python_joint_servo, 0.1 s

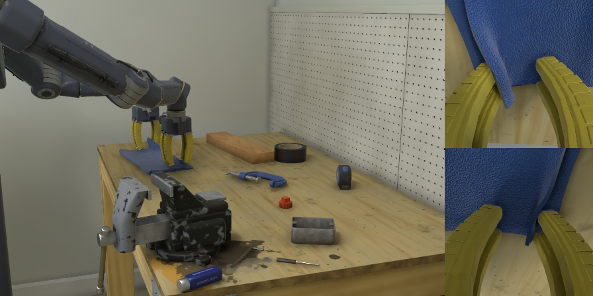R joints 56 -13 -63 38 74 -100 -12, 651 123 26, 0 0 -100, 100 -1 0, 39. L joints 42 34 -39 68 83 -110 -39, 648 393 24, 0 0 -100, -100 1 0, 39. Camera -116 -1592 531, 47 85 -24, 88 -48 -1
right.servo_j([0.985, -0.235, -1.102, 0.666, 1.299, -1.742, -0.218])
right.gripper.move(0.039)
left.servo_j([0.728, 0.587, -0.684, 1.187, 1.456, -1.919, -0.677])
left.gripper.move(0.039)

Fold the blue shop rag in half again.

right.servo_j([1.010, -0.263, -1.097, 0.579, 1.284, -1.689, -0.281])
right.gripper.move(0.038)
left.servo_j([0.755, 0.567, -0.685, 1.134, 1.445, -1.910, -0.707])
left.gripper.move(0.038)
